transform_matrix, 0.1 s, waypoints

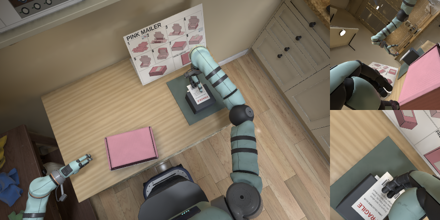R 519 -355 1031, -73 -1 -68, 68 1 -73, 58, tips 12 4 105, 18 75 106, 3 75 105. L 437 243 1015, 15 -55 -82, -21 79 -57, 17, tips 13 -25 105, 18 -54 105, 4 -54 105. Base. Camera 262 -54 1940, 24 -12 -96, -45 -89 0
right matrix: -0.009 0.684 -0.729 0.519 1.000 0.005 -0.007 -0.355 -0.001 -0.729 -0.684 1.031; gripper: 0.058; thumb: 0.012 0.004 0.105; index: 0.018 0.075 0.106; middle: 0.003 0.075 0.105
left matrix: -0.965 -0.213 0.155 0.437 -0.263 0.792 -0.551 0.243 -0.005 -0.573 -0.820 1.015; gripper: 0.017; thumb: 0.013 -0.025 0.105; index: 0.018 -0.054 0.105; middle: 0.004 -0.054 0.105
base: 0.000 0.000 0.000

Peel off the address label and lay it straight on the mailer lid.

right matrix: -0.009 0.683 -0.730 0.520 1.000 0.006 -0.007 -0.355 -0.001 -0.730 -0.683 1.032; gripper: 0.057; thumb: 0.013 0.005 0.105; index: 0.018 0.074 0.106; middle: 0.003 0.074 0.105
left matrix: -0.963 -0.224 0.149 0.437 -0.269 0.788 -0.554 0.243 0.007 -0.574 -0.819 1.016; thumb: 0.013 -0.024 0.105; index: 0.018 -0.055 0.106
